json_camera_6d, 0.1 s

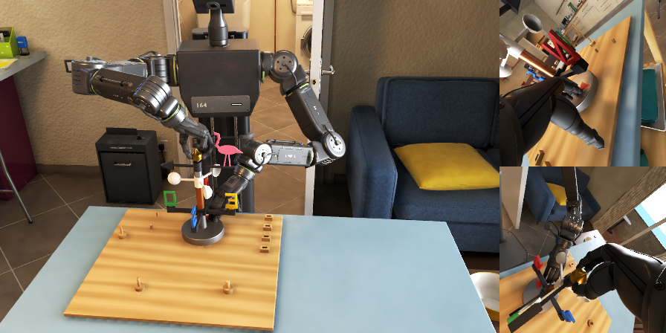R -139 -31 1212, 0 89 46, 95 -14 27, 22, tips 12 23 104, 21 57 106, 5 57 105, -8 34 48, -18 34 44. L -72 137 1372, -5 94 32, 78 -17 61, 81, tips 13 10 103, 18 -89 104, 4 -90 105, -11 -90 102, -24 -88 86. Base. Camera 797, -2 -88 -47
{"right": {"position": [-0.139, -0.031, 1.212], "rotation": [-0.300, -0.442, 0.846, 0.954, -0.140, 0.265], "gripper": 0.022, "thumb": [0.012, 0.023, 0.104], "index": [0.021, 0.057, 0.106], "middle": [0.005, 0.057, 0.105], "ring": [-0.008, 0.034, 0.048], "little": [-0.018, 0.034, 0.044]}, "left": {"position": [-0.072, 0.137, 1.372], "rotation": [-0.628, -0.283, 0.725, 0.777, -0.167, 0.607], "gripper": 0.081, "thumb": [0.013, 0.010, 0.103], "index": [0.018, -0.089, 0.104], "middle": [0.004, -0.090, 0.105], "ring": [-0.011, -0.090, 0.102], "little": [-0.024, -0.088, 0.086]}, "base": [0.000, 0.000, 0.000]}

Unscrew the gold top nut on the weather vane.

{"right": {"position": [-0.138, -0.032, 1.213], "rotation": [-0.534, -0.388, 0.751, 0.845, -0.262, 0.466], "gripper": 0.020, "thumb": [0.013, 0.022, 0.104], "index": [0.021, 0.058, 0.106], "middle": [0.005, 0.057, 0.105], "ring": [-0.008, 0.033, 0.049], "little": [-0.017, 0.033, 0.044]}, "left": {"position": [-0.071, 0.142, 1.375], "rotation": [-0.630, -0.290, 0.721, 0.776, -0.191, 0.601], "gripper": 0.073, "thumb": [0.013, 0.010, 0.103], "index": [0.018, -0.089, 0.104], "middle": [0.003, -0.080, 0.107], "ring": [-0.011, -0.090, 0.102], "little": [-0.024, -0.088, 0.086]}, "base": [0.000, 0.000, 0.000]}
